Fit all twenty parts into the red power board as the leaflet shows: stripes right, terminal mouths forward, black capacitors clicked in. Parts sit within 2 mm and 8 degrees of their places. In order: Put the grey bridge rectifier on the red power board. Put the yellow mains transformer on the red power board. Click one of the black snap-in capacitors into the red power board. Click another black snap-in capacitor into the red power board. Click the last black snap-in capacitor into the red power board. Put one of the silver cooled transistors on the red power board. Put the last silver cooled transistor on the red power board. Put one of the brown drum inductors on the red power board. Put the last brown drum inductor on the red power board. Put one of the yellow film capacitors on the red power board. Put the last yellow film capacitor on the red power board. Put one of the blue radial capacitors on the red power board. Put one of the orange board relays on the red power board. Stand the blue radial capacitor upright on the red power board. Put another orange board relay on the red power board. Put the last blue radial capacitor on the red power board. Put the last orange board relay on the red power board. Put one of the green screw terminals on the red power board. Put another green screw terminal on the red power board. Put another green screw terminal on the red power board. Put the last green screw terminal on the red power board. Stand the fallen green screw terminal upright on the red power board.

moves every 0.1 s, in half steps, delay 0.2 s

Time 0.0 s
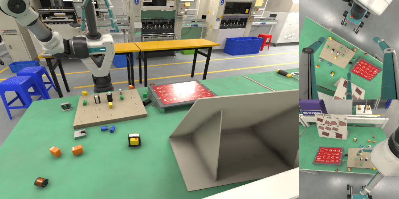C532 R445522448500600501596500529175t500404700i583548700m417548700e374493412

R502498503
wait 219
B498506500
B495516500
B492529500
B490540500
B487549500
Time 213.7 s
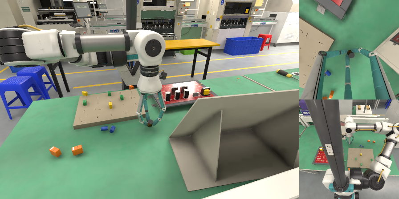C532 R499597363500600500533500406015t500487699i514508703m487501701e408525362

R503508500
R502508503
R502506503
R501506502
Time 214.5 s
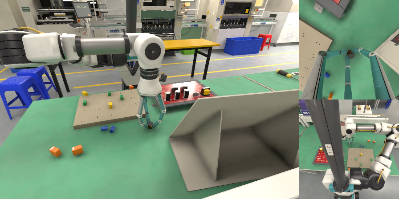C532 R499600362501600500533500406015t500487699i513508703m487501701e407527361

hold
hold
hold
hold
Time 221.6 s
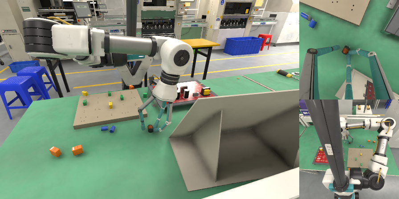C532 R504601358479598498597521511022t500458700i505501697m495501697e428520361

Rt500505500i496499501m503499501
Rt500505500m503499500
Rt500505500
Rt500505500i497499499
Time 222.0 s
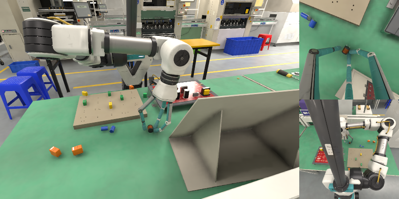C532 R504601358479598498597521511020t500463700i506503700m495502700e428520361

Rt500505500
Rt500505500
Rt500505500
Rt500503499i493497497m507497497
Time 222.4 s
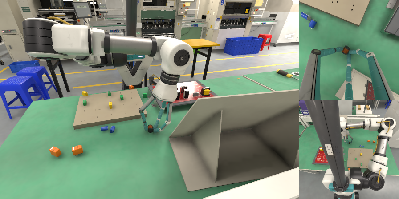C532 R504601358480598498597521511015t500470700i505502700m495502700e428520361

Rt500510497i485492493m515492493
Rt500516495i477487489m523488489
Rt500517495i476487488m524487488
Ri476487488m524487488
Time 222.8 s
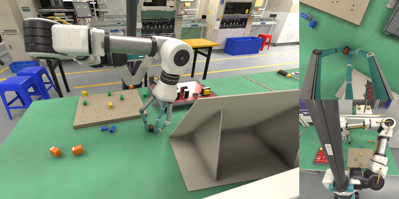C532 R504601358479598498597521511012t500472699i504502700m495502700e428520361

Rt500516496
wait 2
R501484502499502498500
R501472502498506497500
R497462502494520485500
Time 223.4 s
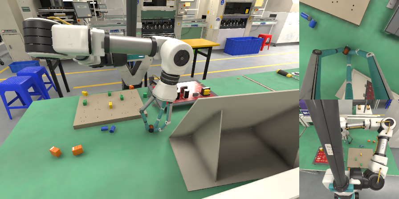C532 R504601358479598498597521511010t500474698i504501700m496501700e428520361

R492462506489536471500
R483466507488550459500e391490518
R476474508487558452500
R473486510492558452500
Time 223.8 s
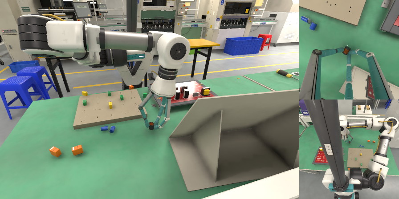C532 R504597358486599497599514502010t500474698i504501700m496501700e423518362

R475500511495552456500
R481514509498538467500
R490524507499524478500
R496524505
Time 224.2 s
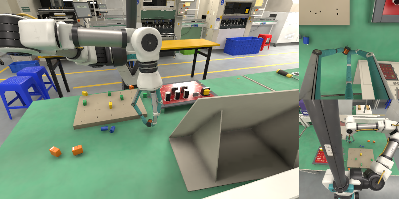C532 R502594358510599492595488471010t500474698i504501700m496501700e403519366

R500520503
R501514502502502499500
R501508502
R501504502
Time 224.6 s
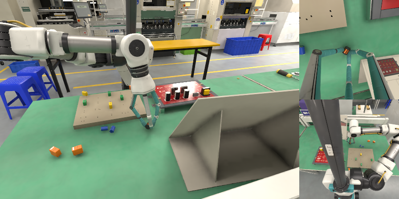C532 R501598358518598490590479461010t500474698i504501700m496501700e396523366

hold
hold
hold
Rt500514496i480490490m520490490
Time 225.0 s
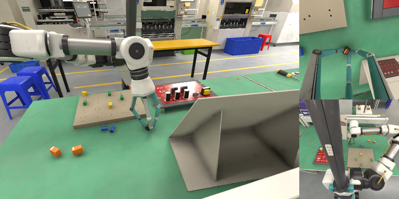C532 R501600358518598490590479461010t500474698i503501700m496501700e396523366

Rt500505498i498500496m502500496
Rt500495501i519512500m482511500
Rt500492501i526515500m475515500
Rt500490502i525514502m475513502
Rt500495500i512507500m488507500
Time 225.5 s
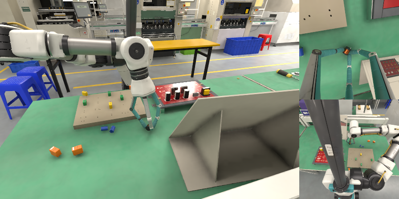C532 R501600358518598490590479461024t500473699i512507699m488507698e396524366

Rt500499500i503502500
hold
R502492503
R502482503
R502472503
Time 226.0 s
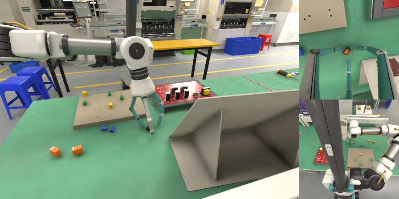C532 R501600358518598490590479461056t500466699i530517700m470517699e396524366

R502470503e499488506
R501474504e498486507
hold
hold
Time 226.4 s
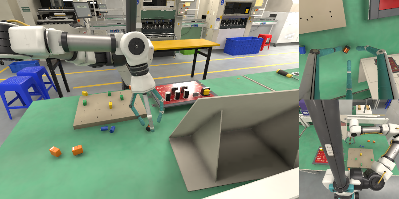C532 R501596359519598490590479461056t500466699i530517700m470517699e396522367

hold
hold
hold
R501486502502504499500t500505500i495497500m504497500
R502476499509512499500t500511500i490494500m509494500
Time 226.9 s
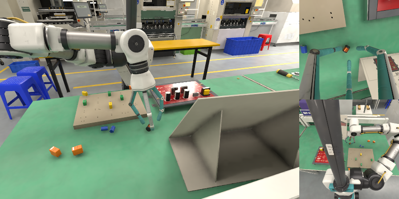C532 R501595359518598490590479461056t500466699i530517700m470517699e396520367

R498472494522528496500t500511500i490494500m510494500
R495476486539546496500t500503499i496498499m504498499
R493484480552564497500t500508498i489494497m511494497
R492490476564578500500t500500501i499500500m500500501e499522491
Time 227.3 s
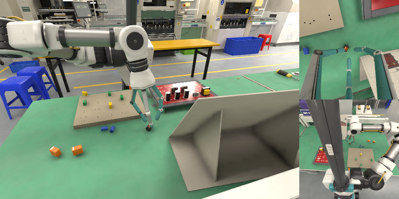C532 R501592358519598495586481452034t500477699i520512700m479512699e396520368

R491496477569584506500t500506499i492495498m507496499e507518490
R489498475573584511500t500498501i504502502m497502502
R491500477573582518500
R492504476575580524500
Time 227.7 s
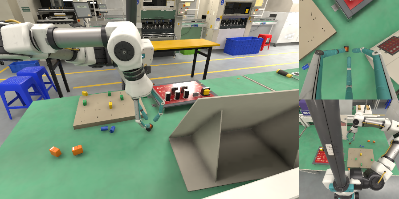C532 R499591356521595521557505418024t500480698i514509698m484509698e395522367

R492506476575578532500
R492510479576574539500e550528473
R493512480572566541500e551528475
R495516484568558542500e550542473
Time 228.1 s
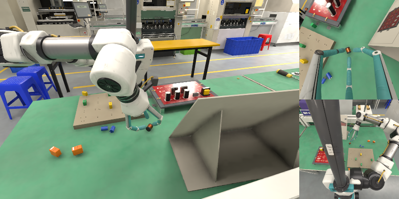C532 R498591354524584549514547413030t500478699i519511700m482511700e399526364

R497518490558548539500e543552474
R498520494549538536500e535554477
R501518504533524525500e523546483
R504516512520514517500e512538489
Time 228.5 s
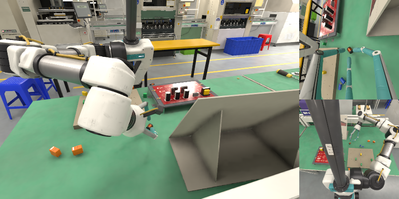C532 R497593352526567569474574438030t500478699i519511700m482511700e406532360

R505510514
hold
hold
hold
